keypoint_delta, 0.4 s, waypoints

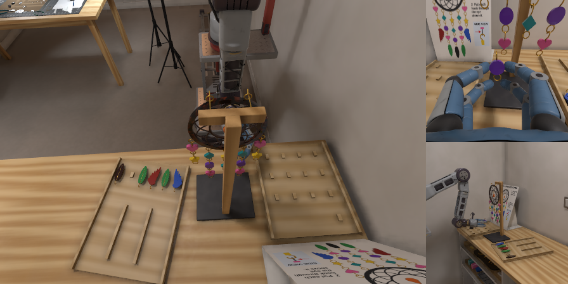R 76 612 358, 11 21 -97, -99 -2 -12, 22, tips 18 -19 146, 18 20 146, -18 13 144, -18 -14 144. Base. Camera 1551, -2 83 56, 100 2 0

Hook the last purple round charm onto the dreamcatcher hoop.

R456512454475452490503454497t500504499i500495499m500500500r500500500 B500500500
